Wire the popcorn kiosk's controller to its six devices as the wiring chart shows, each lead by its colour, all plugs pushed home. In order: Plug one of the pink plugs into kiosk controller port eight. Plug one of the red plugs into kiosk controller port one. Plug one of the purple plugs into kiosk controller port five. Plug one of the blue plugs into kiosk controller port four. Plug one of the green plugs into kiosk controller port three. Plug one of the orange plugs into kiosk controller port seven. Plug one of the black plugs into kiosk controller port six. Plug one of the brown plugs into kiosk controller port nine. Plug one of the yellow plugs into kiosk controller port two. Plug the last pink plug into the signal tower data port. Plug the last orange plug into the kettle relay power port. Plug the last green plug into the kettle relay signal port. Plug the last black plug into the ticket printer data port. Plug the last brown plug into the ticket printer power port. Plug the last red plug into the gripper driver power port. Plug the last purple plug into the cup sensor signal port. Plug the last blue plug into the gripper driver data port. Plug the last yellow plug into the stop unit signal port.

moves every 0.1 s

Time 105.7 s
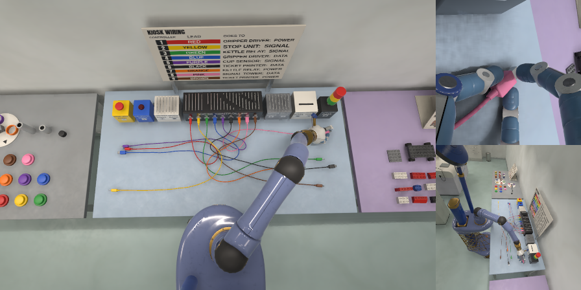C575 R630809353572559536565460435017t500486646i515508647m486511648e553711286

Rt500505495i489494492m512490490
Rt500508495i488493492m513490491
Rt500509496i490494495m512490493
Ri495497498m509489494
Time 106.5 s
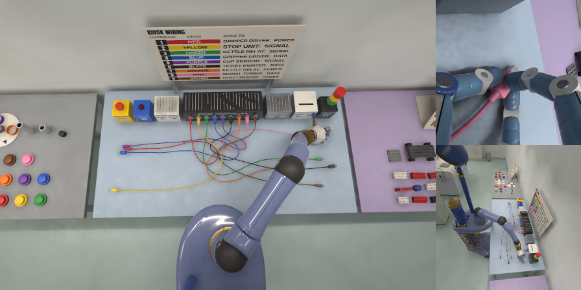C575 R630809353572559536565460435008t500485644i505503640m489511645e553710286

R500485496t500506498i503501502m505489496
R499489496i503502502m504489496
R500495499i501501501
Rt500504499i504503502m501492498
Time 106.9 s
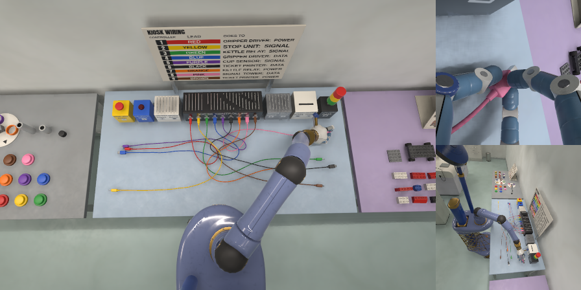C575 R630804352572559536565460435010t500484645i507504642m487510645e552706285

Rt500504498m501493498
hold
hold
R499485493500499500500
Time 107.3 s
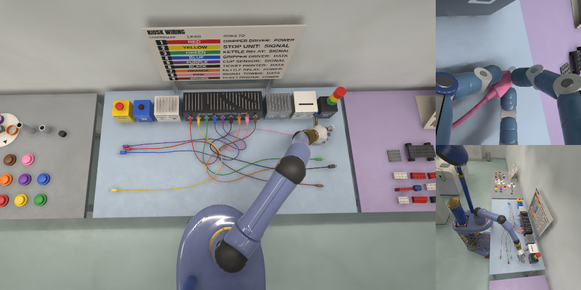C575 R630804352572559536565460435014t500484645i510506643m485509646e552706285

R498469488501496499500t500506498i497498499m506492496
R499464490502488498500t500508496i495497497m509491494
R499469497502480497500t500510496i493496496m511490493
R500480501503475497500t500511494i492496495m514489491
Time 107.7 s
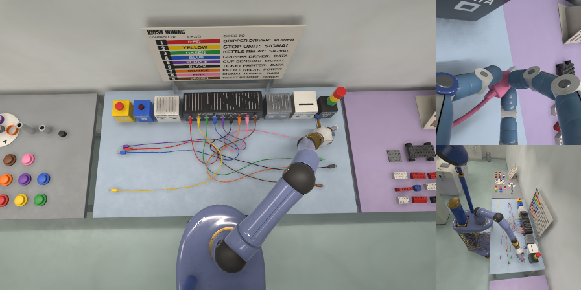C575 R629791349567556549573459446010t500485645i506504641m486509645e556693275

R500491502504473498500t500513493i492496495m515487490
R500498503504473499500t500514492i493496495m517485488
R500503503504472500500t500516491i492495494m518483486
R500506502504471500500i493495495
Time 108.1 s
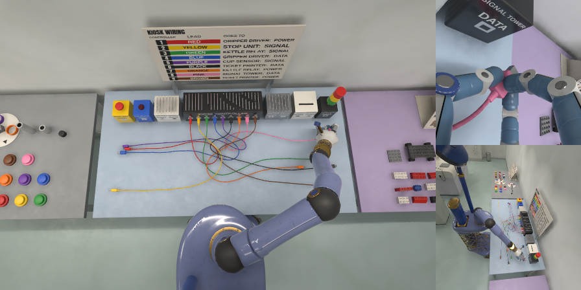C575 R627790351544552573588459476006t500486644i502502638m487510645e574697255

R499507502504471501500
R500507502503473501500i495496496
R507504500503476499500e522614436
R512506499504477499500e502614467
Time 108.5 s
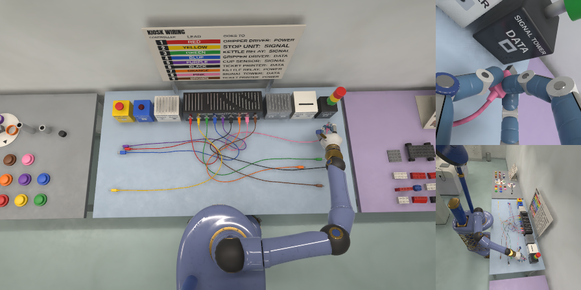C575 R626793354513551585591460510005t500486644i501501637m487510645e589730229

R507512503505475500500i497497498m518482486
R502517511504481501500
R498516519
R498509516i498498499m516482487
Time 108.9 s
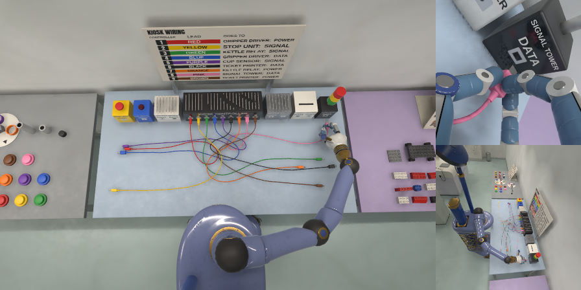C575 R626798358490547588586460531005t500486644i501500637m488510645e584755237

Rt500515492
Rt500512494i502500502m511484491
R501500500t500510495i504501503m510485492
hold
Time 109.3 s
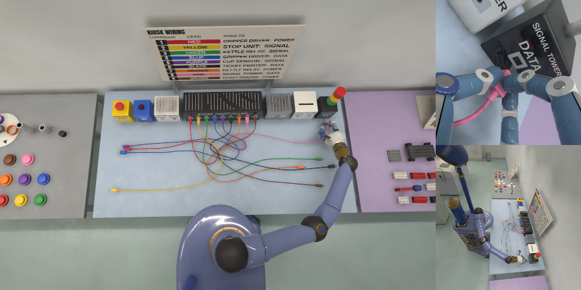C575 R626799359491546588586459530005t500485645i502500638m487510645e584756239

Rt500510495i500501500m508486493
R500499501498499499500t500507497i503503502m504489496
R500499503494499498500
R500499506493499498500
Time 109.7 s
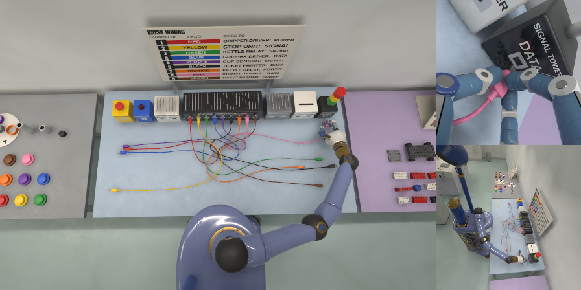C575 R626799360491550586585460533009t500485645i505503641m486509646e584753240

R500499510t500508496i501500500m507489495
R500500510t500507496i501500500m506490495
R500500508
R500499507
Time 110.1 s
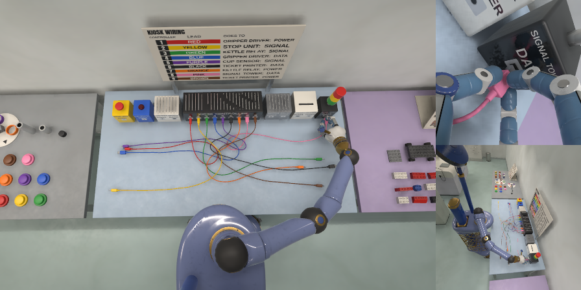C575 R626799364490553584585460535010t500485645i507503641m486509646e582751246

R500499507
R500500505
R499500504t500509496i497499499m508490495
Rt500512495i495498497m510489493
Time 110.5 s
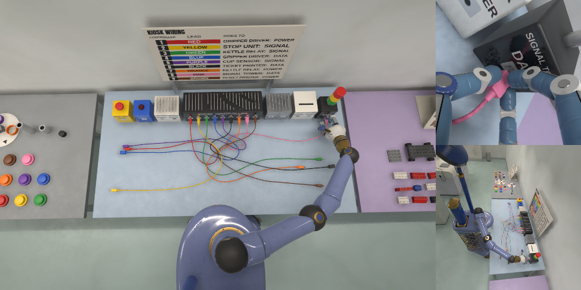C575 R626799365491553584585460535011t500484645i507503641m486508645e582751248

Rt500514494i493496496m513488492
Rt500516492i492495494m516486489
R500501504t500519489i489494492m521483485
R500501506t500519489m521481484
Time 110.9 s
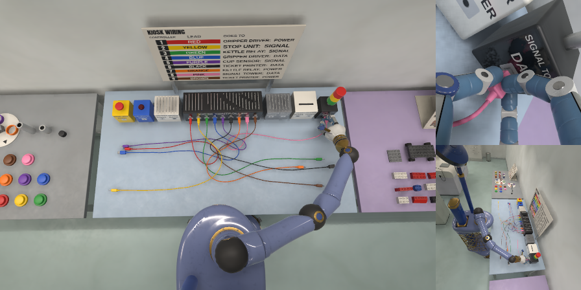C575 R626799366491553584585460535005t500485645i501500638m487509645e581751249

R500501509
R500501512t500519489i492496494
R500502511
R499502508
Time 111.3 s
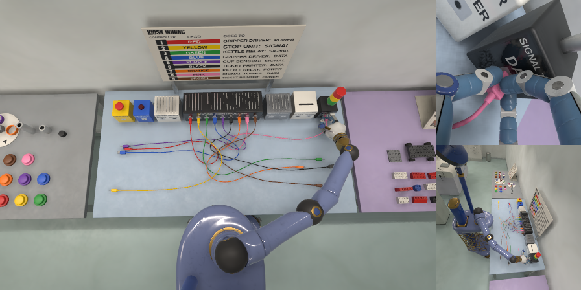C575 R627799368490553584585460535005t500485645i500499637m487508645e580751254

Rt500519489m524486483
hold
Rt500518490m523487484
R499502505t500509496i496498498m511493494
R499502503t500500501i500500501m500499500
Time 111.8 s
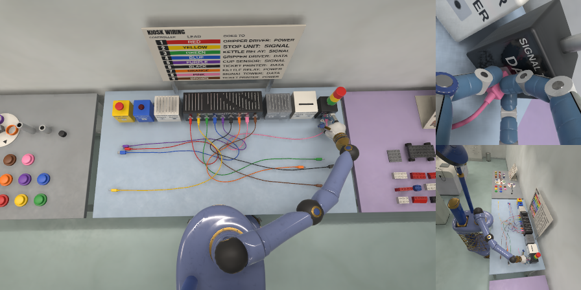C575 R627799368491553584585460535005t500485644i500499637m487508644e580751253

R499502502t500499500i501500500m499500500
R499502502t500498500i502501500m499500500
R499502501m499500500
R499500499
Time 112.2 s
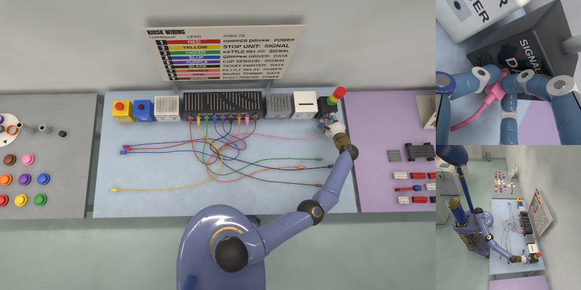C575 R627799368491553584585460535009t500482645i502500637m485510645e580751253

R500494494
R500484488
R496480481500505499500t500499500i502501501m498500500e517487458
R488483477499513499500t500498500i508505503m497501500e520472446
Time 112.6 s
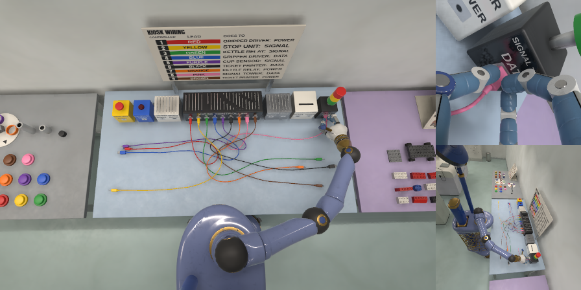C575 R627795365492553584585459533010t500482645i502500637m484509645e585748242

R480488476499517500500t500496501i513508507m496502501
R476496480499515501500t500496501i513509507
R477502485499513502500i511507506
R480503486499513502500t500498501i507505504m498501501e475410543
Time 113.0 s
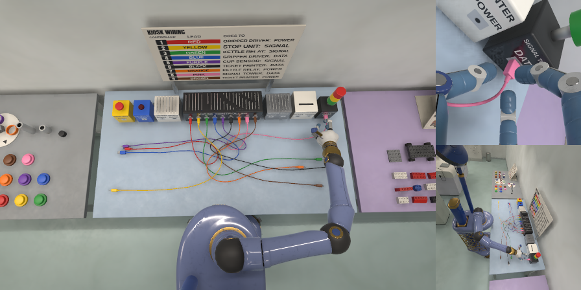C575 R618792355513554583591459512026t500478646i516509644m481511646e587717235

R482498482499516501500i505503502e460419554
R482495476499522500500e448431558
R479495473498527500500e444447553
R476497473497529499500e447463545
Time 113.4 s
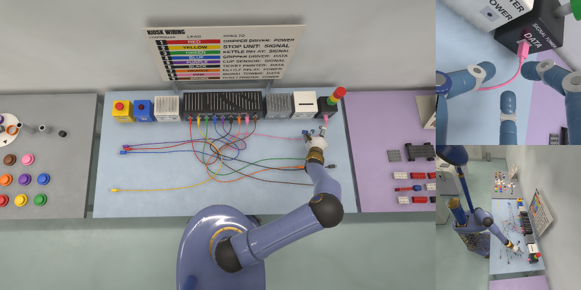C575 R611791346532554578591461489031t500477646i520512646m479512647e568688256

R473501472497529500500e448474542
R471504474497528500500
R470506475497528500500
R470508474497529501500
